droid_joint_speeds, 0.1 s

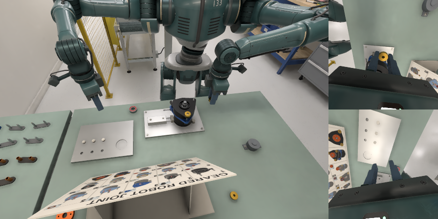R joints 118 67 -122 98 -81 82 81, 450 -388 192, 1 0 -100, -80 -59 0, 33. L joints 101 26 -106 113 -85 77 -3, 376 60 156, 0 1 -100, 100 3 0, 25. Torso joints 457. Base. Camera 825 -118 605, -65 -3 -76, -4 100 -1

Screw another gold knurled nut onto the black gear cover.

[0.01, 0.00, 0.00, 0.00, 0.01, 0.01, 0.00, 0.70, 0.03, -0.66, 0.09, -0.38, 0.17, 0.00, 0.88, 0.87, -0.006, 0.000, 0.000, 0.00]
